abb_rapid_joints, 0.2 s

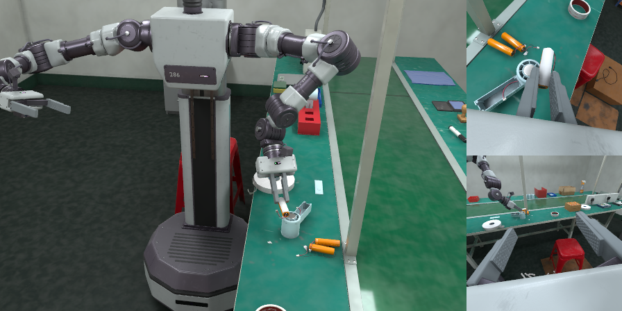R joints 21 76 -16 95 -32 55 -135, 503 -315 1071, 35 93 -7, 91 -32 27, 104. L joints 105 50 -147 125 -28 -65 -24, 535 344 845, 74 22 -63, 28 -96 -2, 18. Torso joints 680. Camera 1569 339 1562, -87 -11 -48, -13 99 1
T_ROB_R: MoveAbsJ [21.0,76.0,-16.4,95.4,-32.5,55.0,-134.5], vmax, fine, tool0;
T_ROB_R: g_MoveTo 104.0;
T_ROB_L: MoveAbsJ [104.8,50.3,-146.7,124.6,-28.0,-64.5,-23.9], vmax, fine, tool0;
T_ROB_L: g_MoveTo 17.8;
Set_torso [680.1];

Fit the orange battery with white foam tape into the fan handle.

T_ROB_R: MoveAbsJ [21.1,76.0,-16.4,95.4,-32.5,54.9,-134.5], vmax, fine, tool0;
T_ROB_L: MoveAbsJ [102.6,66.2,-146.8,126.0,-0.3,-56.4,-65.0], vmax, fine, tool0;
T_ROB_L: g_MoveTo 0.3;
